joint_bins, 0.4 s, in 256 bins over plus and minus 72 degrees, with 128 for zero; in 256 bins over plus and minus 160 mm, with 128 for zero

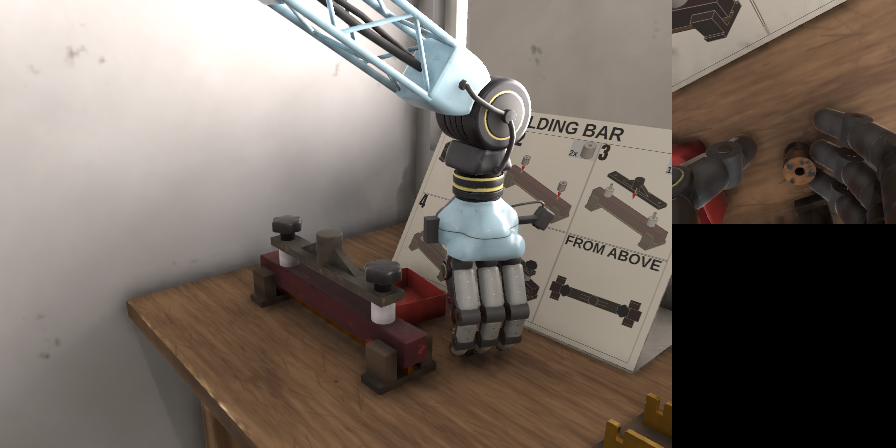R joints 29 72 -38 65 45 56 104, 633 -626 30, 0 0 -100, -100 -9 0, 46, tips 0 -36 176, 30 33 178, 0 34 178, -30 34 178. Torso joints 581. Camera -69 -401 426, 94 -7 -33, -9 -100 -3

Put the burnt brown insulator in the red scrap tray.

127 125 127 130 127 129 128 77 128 128 128 128 128 128 128 128 128 128 128 128 128
